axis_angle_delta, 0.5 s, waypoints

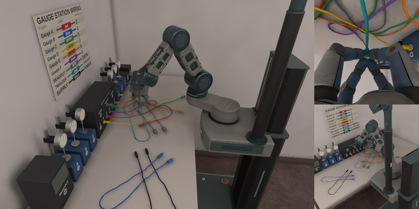R 532 -166 955, 14 -73 -67, 78 -33 52, 10, tips 0 -18 155, 17 0 155, 0 11 155, -8 0 154. Base. Camera 287 956 1566, 11 -85 -52, -99 -13 0

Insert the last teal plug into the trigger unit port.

position: 0.9 -15.0 -1.0; rotation: 0.00 -0.04 1.00 11.1; gripper: 0.0; thumb: 0.0 1.3 -0.7; index: -2.0 0.0 -1.2; middle: 0.0 -2.0 -1.3; ring: 2.0 0.0 -1.3
